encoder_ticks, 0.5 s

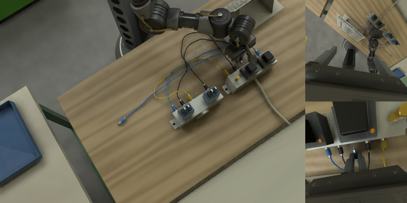R joints 17 -2 -19 83 15 -90 29, 543 -162 41, 18 -1 -98, -42 -91 -7, 12. L joints 147 -3 -122 93 -49 55 -169, 457 1 571, 0 0 -100, 0 -100 0, 110. Torso joints 941. Base. Camera 535 -691 1111, -19 18 -96, 87 48 -8
2240,2029,1837,2996,2217,1020,2375,12,3726,2008,659,3106,1490,2679,121,110,941,0,0,2048

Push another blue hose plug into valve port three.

2248,2026,1840,2977,2231,1033,2393,0,3726,2008,659,3105,1490,2679,120,110,941,0,0,2048
